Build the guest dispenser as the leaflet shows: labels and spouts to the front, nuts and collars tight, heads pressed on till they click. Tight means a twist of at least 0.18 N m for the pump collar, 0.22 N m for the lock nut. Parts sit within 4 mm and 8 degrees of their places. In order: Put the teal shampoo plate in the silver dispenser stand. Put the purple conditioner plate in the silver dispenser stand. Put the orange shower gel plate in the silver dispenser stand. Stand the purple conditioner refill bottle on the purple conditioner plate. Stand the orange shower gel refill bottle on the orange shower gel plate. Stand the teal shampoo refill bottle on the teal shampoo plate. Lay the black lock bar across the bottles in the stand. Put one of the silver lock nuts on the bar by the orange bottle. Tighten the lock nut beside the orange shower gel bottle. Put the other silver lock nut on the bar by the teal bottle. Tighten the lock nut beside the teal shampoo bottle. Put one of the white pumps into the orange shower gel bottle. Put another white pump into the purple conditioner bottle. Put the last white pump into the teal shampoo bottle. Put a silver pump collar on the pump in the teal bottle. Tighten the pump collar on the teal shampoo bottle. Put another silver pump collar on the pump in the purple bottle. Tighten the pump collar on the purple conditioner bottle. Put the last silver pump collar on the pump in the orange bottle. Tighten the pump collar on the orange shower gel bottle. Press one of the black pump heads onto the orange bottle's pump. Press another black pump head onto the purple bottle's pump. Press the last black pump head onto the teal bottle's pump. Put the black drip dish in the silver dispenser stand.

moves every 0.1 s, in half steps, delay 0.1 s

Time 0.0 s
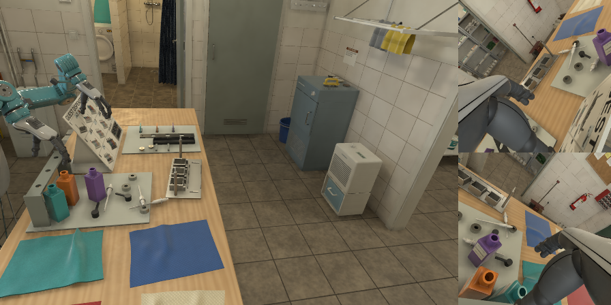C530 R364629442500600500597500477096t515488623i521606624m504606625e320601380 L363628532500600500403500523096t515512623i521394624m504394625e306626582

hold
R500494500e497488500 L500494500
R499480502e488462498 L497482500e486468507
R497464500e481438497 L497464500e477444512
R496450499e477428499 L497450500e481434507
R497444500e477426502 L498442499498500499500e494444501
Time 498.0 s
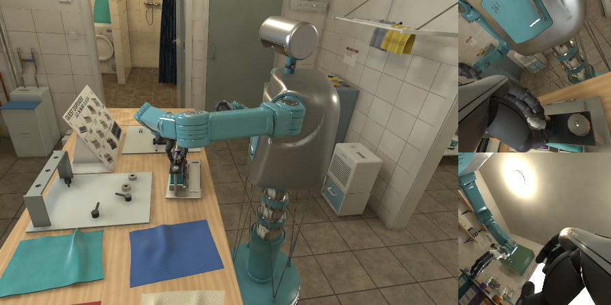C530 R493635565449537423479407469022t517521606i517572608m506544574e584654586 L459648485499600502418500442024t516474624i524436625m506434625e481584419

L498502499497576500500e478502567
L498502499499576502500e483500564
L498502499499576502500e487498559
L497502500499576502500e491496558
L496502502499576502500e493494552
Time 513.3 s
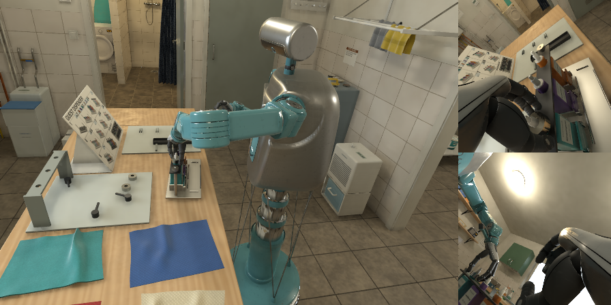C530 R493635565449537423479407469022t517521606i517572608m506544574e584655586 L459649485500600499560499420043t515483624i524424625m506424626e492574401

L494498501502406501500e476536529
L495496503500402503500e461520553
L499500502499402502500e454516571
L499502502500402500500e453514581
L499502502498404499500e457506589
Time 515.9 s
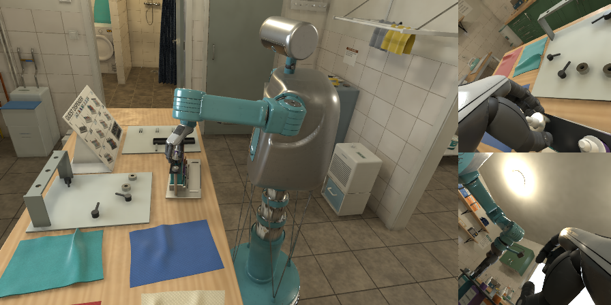C530 R493635565449537423479407469022t517521606i517572608m506544574e584654586 L457649485501600500551499586029t515477625i524435626m506431625e475575440

Lt501484496i499506498m499509497
L500500500500502500500
L500500500500516500500
L500500500500534500500
L500500500500556500500
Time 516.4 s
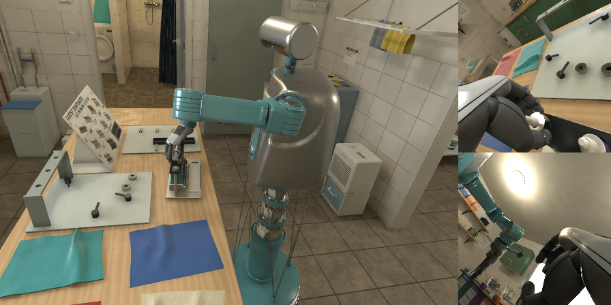C530 R493635565449537423479407469022t517521606i517572608m506544574e584654586 L457649485501600500555499583025t516474624i524435625m506432625e475575440

L500500500500574500500
L503500500500582500500e515478445
L503500500500584500500t498483496i499507499m501510497e519476437
L502500501500584500500t498481495i499508498m500511497e524480431
L502500501501584498500t499479494i499509498m500512496e529490425
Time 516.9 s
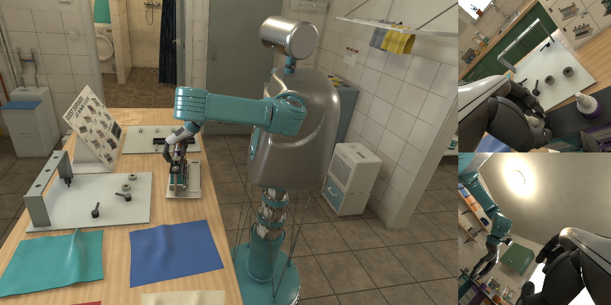C530 R494635565449537423479407469022t517521606i517572608m506544574e584654586 L457649485501600499594500533025t517474624i524435625m506432625e478570428

L500500500501584498500e533492426
L501500498503584500500t499479494
L501500498503584500500e539510428
L501500498500584500500e537516434
L498500499500584500500e530504455
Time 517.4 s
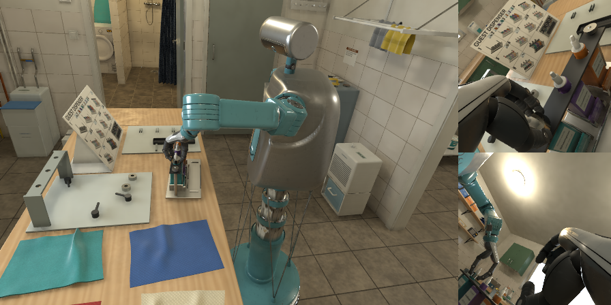C530 R494635565449537423479407469022t517521606i517572608m506544574e584654586 L458649486500600499591499458024t517474624i524436625m506433625e487569409

L501500498501582498500e518482481
L501500498501570498500
L496500499501556498500e499470510
L494500501501550498500t498480493e497502503
L496500499500552500500t497482495i498507498m500511496e499544486
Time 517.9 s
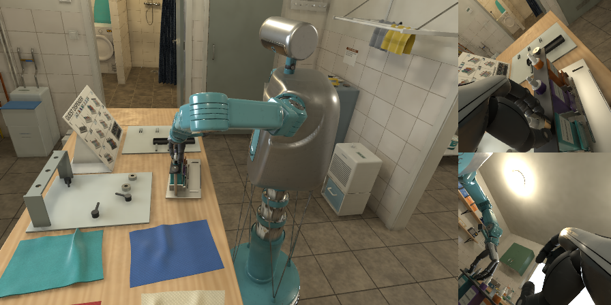C530 R493635565449537423479407469022t517521606i517572608m506544574e584654586 L459649486500600499545499410024t517474624i524436625m506433625e491565405

Re500500500 L498500499500560500500t497485496i499505499m500509497e497574482
L497500497502566501500t497483495i499506498m500510496
L498500499502560501500t497480494i499507498m500511496
L497500500500548500500t497479493i498508497m500512495
L499500502500530500500
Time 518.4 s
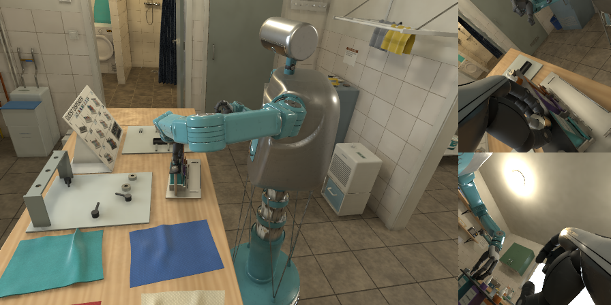C530 R494635565449537423479407469022t517521606i517572608m506544574e584655586 L458649485499600500494500400024t516474624i524436625m506433625e490579404

hold
hold
hold
L497500500500506500500
L497500500500510500500
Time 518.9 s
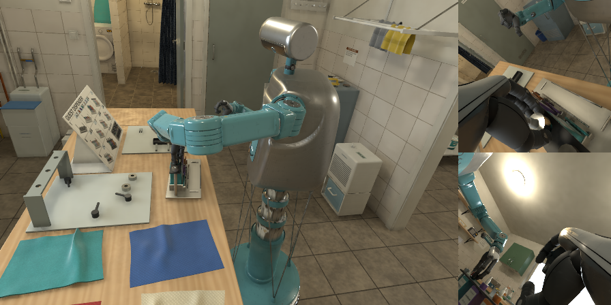C530 R494635565449537423479407469022t517521606i517572608m506544574e584655586 L458649485500600501481500402024t516474624i523437625m506433625e488581405

L498500499499516502500
L498500499499522502500
L500500500500524500500
L500500500500524500500
L500500500500520500500
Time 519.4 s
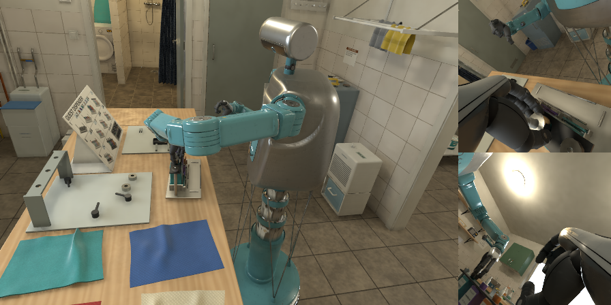C530 R494635565449537423479407469022t517521606i517572608m506544574e584655586 L459649485499600501466501406024t515474624i523437625m506433625e487582407

L500500500497514500500
L500500500497508500500
Lt498482495i500506498m500511496
Lt498479494i499507498m500512496
hold
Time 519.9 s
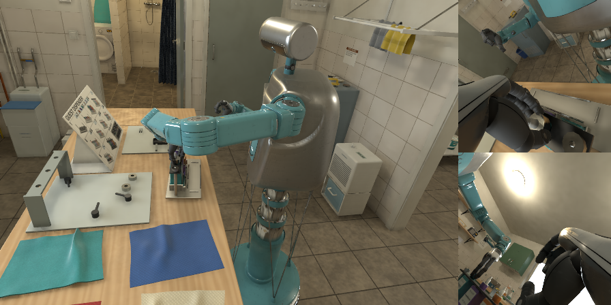C530 R493635565449537423479407469022t517521606i517572608m506544574e584655586 L459649485499600500456500410024t515474624i523437625m506433625e486583409

hold
L500500500500504500500
L502500501500510500500
L502502501500518500500e491498514
L502502501500522500500
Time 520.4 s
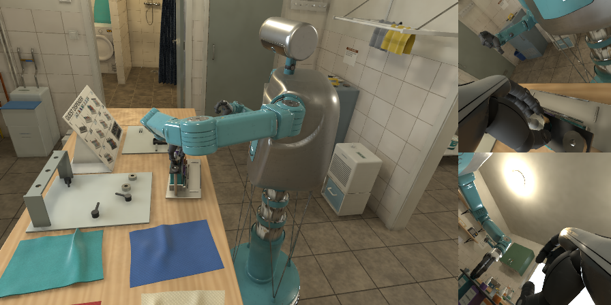C530 R493635565449537423479407469022t517521606i517572608m506544574e584655586 L459649485499600501452500412024t515474624i523437625m506433625e485584410

L500500500500524500500
L500500500500524500500
L500500500500520500500
L500500500500514500500
L500500500500508500500
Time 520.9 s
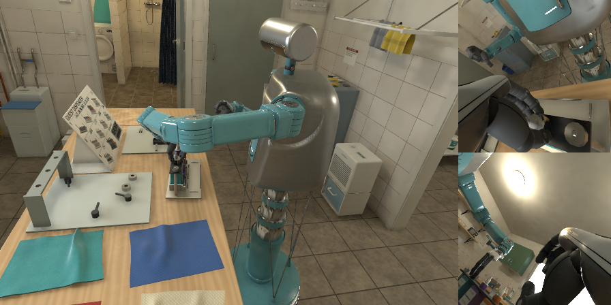C530 R493635565449537423479407469022t517521606i517572608m506544574e584655586 L459649485500600501436500423024t516474624i523437625m506433625e483584414

hold
hold
L500500500500506500500
L501500498500510500500
L500500497500514500500
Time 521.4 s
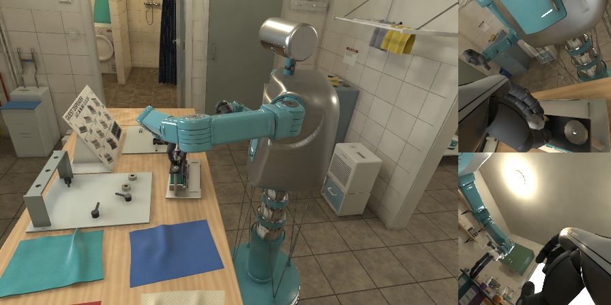C530 R493635565449537423479407469022t517521606i517572608m506544574e584655586 L459649485500600501433501426024t516474624i523436625m506433625e482584415

L498500499500516500500t496480494m500512495
L500500500500516500500
L500500500499512502500
hold
L500500500498504499500
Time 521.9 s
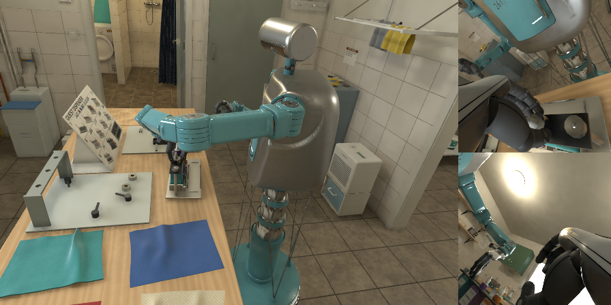C530 R493635565449537423479407469022t517521606i517572608m506544574e584655586 L459649484499600501425500433023t517473624i523436625m506433625e481585417

Lt494481494
hold
hold
L500500500500504500500
L500500500500510500500
L500500500500514500500e494494513
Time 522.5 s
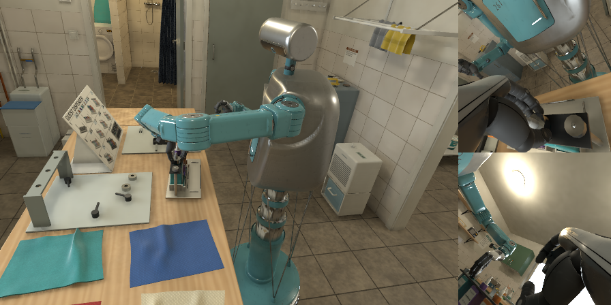C530 R493635565449537423479407469022t517521606i517572608m506544574e584655586 L459649484500600501424500435023t517473624i523436625m506433625e481585418

L500500500500518500500
L500500500500516500500t493481493i500507498
L500500500500512500500
L500500500500508500500
hold
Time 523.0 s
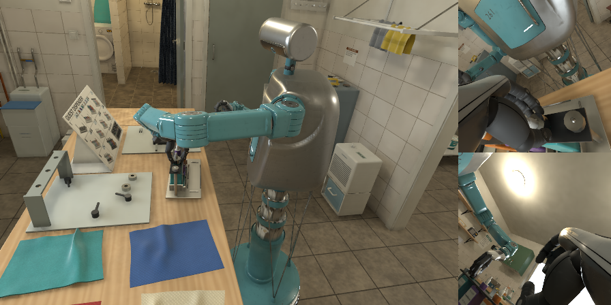C530 R493635565449537423479407469022t517521606i517572608m506544574e584655586 L459649484500600501417500444022t517473624i524437625m506433625e480585421

Lt492481494i499506498
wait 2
L499500502500506500500
L499500502500510500500
L499500502500516500500
L500500500500518500500t491481494m501512495
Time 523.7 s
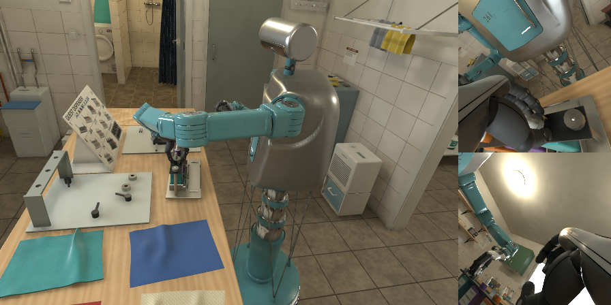C530 R493635565449537423479407469022t517521606i517572608m506544574e584655586 L459649484500600501415501447022t517473624i524437624m505433625e479585422

L500498500500516500500
L500498500500514500500
hold
hold
Lt494486496i499504499m500509496
